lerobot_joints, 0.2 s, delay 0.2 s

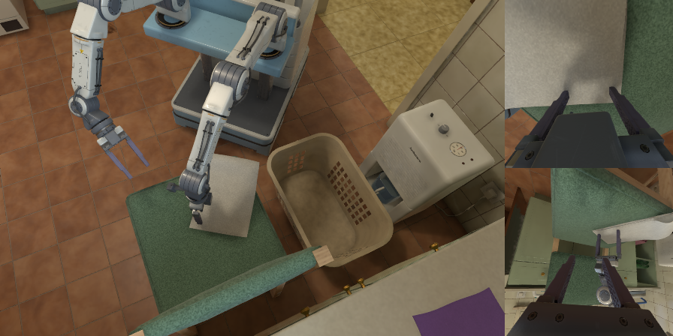R joints 4 54 88 -96 -52 46, 860 -29 656, 36 77 -53, -91 42 0, 52. L joints -1 74 51 0 55 104, 864 180 507, 0 1 -100, 97 23 0, 79. Torso joints 429. Camera 1167 431 1606, -42 -12 -90, -36 93 4
{"right_j1.pos": 3.5, "right_j2.pos": 54.0, "right_j3.pos": 88.1, "right_j4.pos": -95.9, "right_j5.pos": -52.4, "right_j6.pos": 46.4, "right_grip.pos": 65, "left_j1.pos": -0.6, "left_j2.pos": 73.6, "left_j3.pos": 51.2, "left_j4.pos": -0.4, "left_j5.pos": 55.3, "left_j6.pos": 104.1, "left_grip.pos": 99, "t1.pos": 429.0}

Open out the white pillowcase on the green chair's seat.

{"right_j1.pos": 3.5, "right_j2.pos": 54.0, "right_j3.pos": 88.1, "right_j4.pos": -95.9, "right_j5.pos": -52.4, "right_j6.pos": 46.4, "right_grip.pos": 65, "left_j1.pos": -0.7, "left_j2.pos": 71.9, "left_j3.pos": 55.2, "left_j4.pos": 0.3, "left_j5.pos": 52.9, "left_j6.pos": 101.4, "left_grip.pos": 100, "t1.pos": 429.1}
